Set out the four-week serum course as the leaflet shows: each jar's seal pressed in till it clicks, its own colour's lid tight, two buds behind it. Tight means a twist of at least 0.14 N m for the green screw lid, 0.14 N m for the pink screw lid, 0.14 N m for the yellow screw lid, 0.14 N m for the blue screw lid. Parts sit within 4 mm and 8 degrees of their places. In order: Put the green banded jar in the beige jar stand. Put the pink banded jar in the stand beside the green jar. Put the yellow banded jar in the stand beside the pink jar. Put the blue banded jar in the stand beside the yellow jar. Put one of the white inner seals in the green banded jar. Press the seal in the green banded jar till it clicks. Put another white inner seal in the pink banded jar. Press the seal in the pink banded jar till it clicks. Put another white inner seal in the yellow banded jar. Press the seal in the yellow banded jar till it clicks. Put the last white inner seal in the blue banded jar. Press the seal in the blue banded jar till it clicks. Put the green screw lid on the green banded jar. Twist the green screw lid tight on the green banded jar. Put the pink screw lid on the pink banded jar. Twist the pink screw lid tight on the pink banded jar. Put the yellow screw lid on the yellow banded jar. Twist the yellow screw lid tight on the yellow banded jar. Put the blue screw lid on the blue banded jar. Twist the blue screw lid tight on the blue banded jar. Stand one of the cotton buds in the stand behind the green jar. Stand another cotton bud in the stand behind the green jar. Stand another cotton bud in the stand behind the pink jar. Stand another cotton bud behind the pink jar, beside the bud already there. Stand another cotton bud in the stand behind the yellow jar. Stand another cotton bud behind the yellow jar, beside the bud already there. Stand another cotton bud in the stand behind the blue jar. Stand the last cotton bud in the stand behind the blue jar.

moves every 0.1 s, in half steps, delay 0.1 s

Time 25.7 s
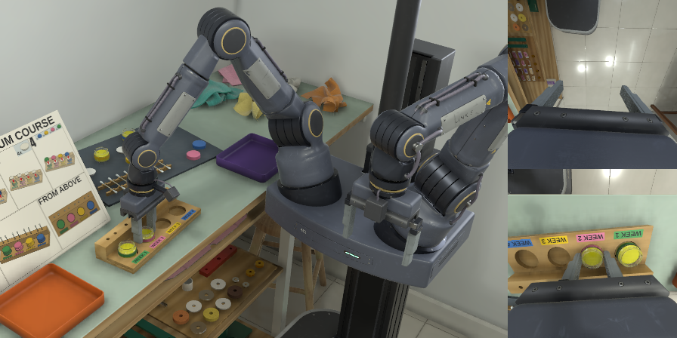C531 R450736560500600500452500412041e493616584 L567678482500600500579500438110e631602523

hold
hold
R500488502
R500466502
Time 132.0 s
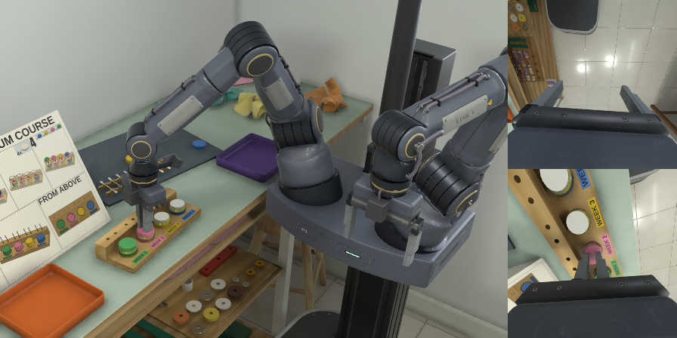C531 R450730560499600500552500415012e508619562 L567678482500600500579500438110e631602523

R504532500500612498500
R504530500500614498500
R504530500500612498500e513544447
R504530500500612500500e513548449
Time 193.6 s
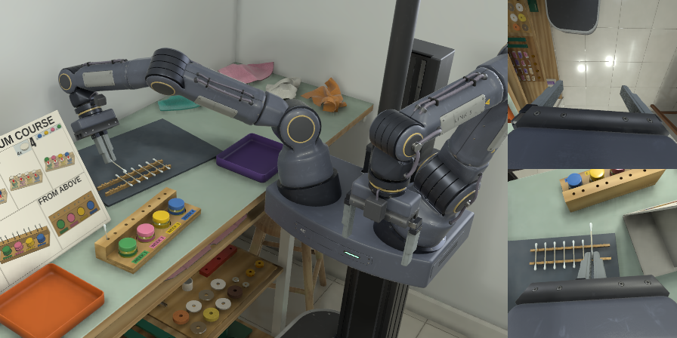C531 R421720619540583462432499427004e461649606 L567678482500600500579500438110e631602523

R542482473520496527500
R542488469522494529500
R538492464522494529500e580426441
R533494460522496527500
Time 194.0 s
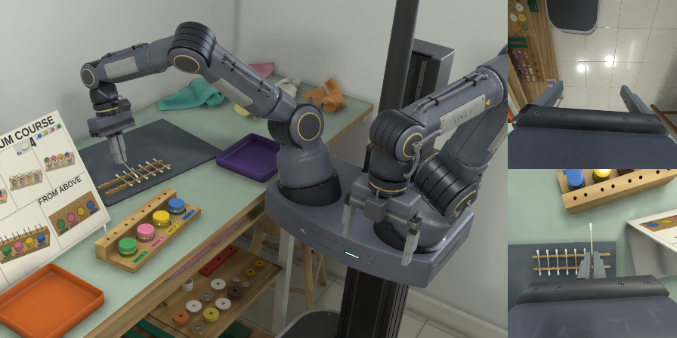C531 R429717612521595477435496424004e475628593 L567678482500600500579500438110e631602523

R527492452522496527500
R519488447522494529500
R512486441520494529500
R506486438520496527500
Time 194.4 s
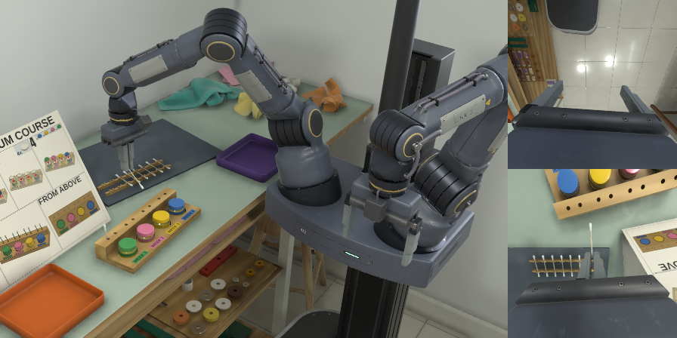C531 R434715600498600495439495421004e497615580 L567678482500600500579500438110e631602523

R502486436522496529500
R498482436520494529500e575508427
R498480440520494529500e573518424
R500482440520496529500
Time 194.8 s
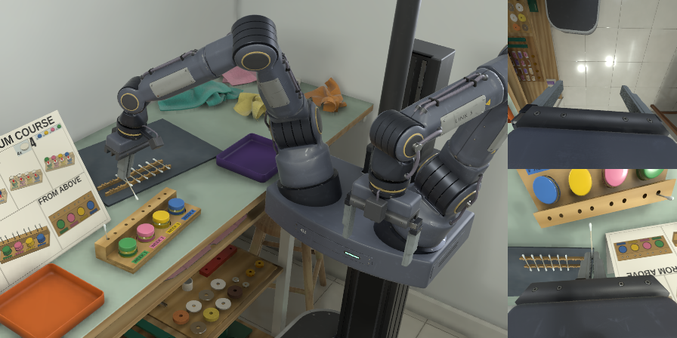C531 R433712586476597511443495418004e513616564 L567678482500600500579500438110e631602523

R500482440520496529500
R500482438520496529500
R500482438520494529500
R498482440522494529500
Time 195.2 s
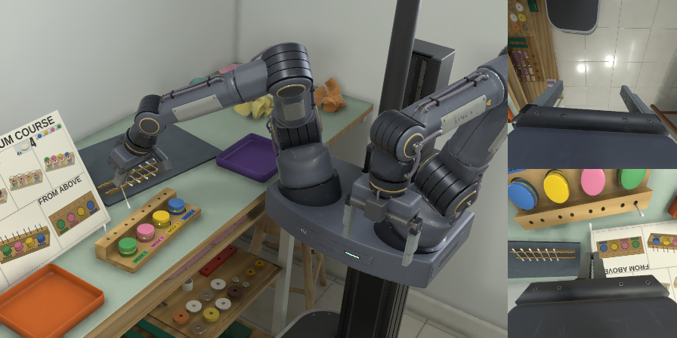C531 R433708574458588523446496416004e525622552 L567678482500600500579500438110e631602523

R498480440522496529500
R498484438520496529500
R500490444518494527500
R499506458515496521500
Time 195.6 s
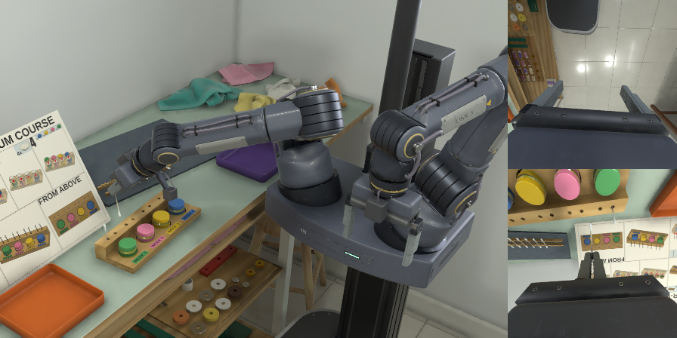C531 R432705559437570535451499413004e544643535 L567678482500600500579500438110e631602523

R500522474509498513500
R501524488
R500518498
hold
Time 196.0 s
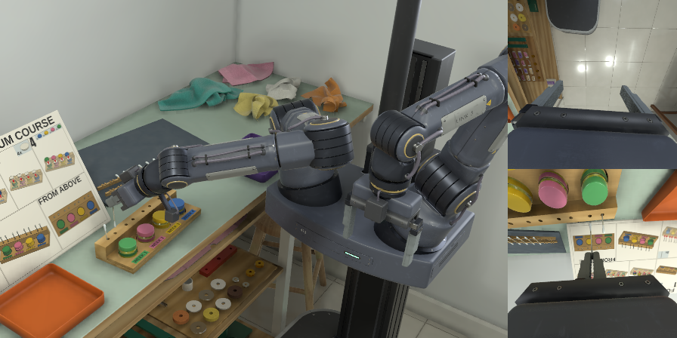C531 R432709555433564537452500412004e547652532 L567678482500600500579500438110e631602523

hold
R502500502
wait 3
R498500502
R498500504
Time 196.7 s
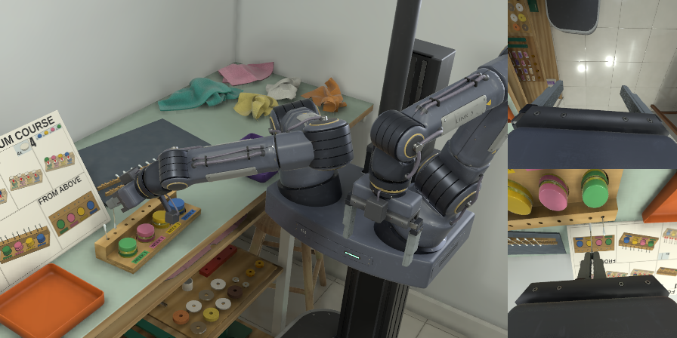C531 R432710555433565537452500412004e547652532 L567678482500600500579500438110e631602523

hold
hold
hold
R500506502
R500510502
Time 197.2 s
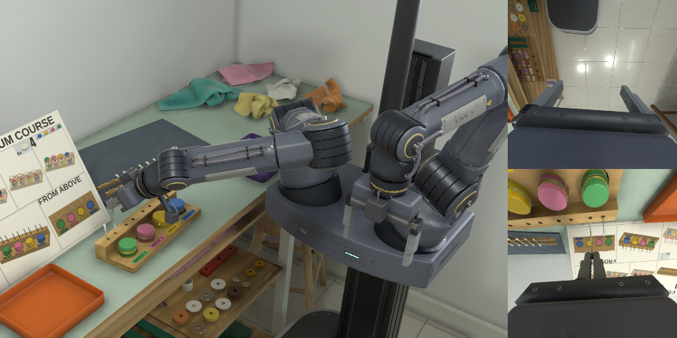C531 R432710555433565537452500412004e547652532 L567678482500600500579500438110e631602523

R500510500
R500508500
R500506500
R500506502
